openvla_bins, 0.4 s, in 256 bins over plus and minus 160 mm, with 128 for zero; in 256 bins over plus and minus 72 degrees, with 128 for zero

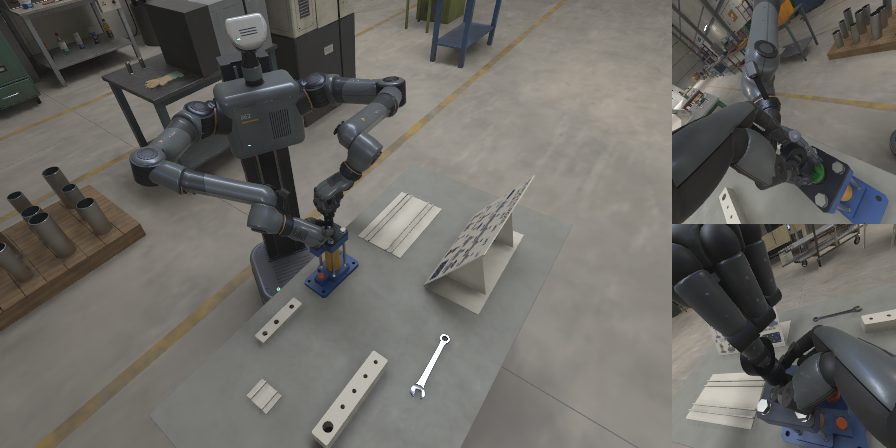R -22 11 1166, 54 -10 84, 73 56 -40, 8, tips 17 28 124, 25 61 124, 6 45 63, -14 43 56. L -23 -43 1115, 0 72 69, 94 -24 25, 8, tips 19 -30 123, 25 -63 125, 6 -45 64, -14 -43 56. Base. Camera 1839, -6 -71 -70

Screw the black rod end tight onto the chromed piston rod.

128 128 128 128 128 128 0 128 128 128 128 128 128 128 128 128 128 128 128 128 128 128 128 128 128 0 128 128 128 128 128 128 128 128 128 128 128 128 128 128 128
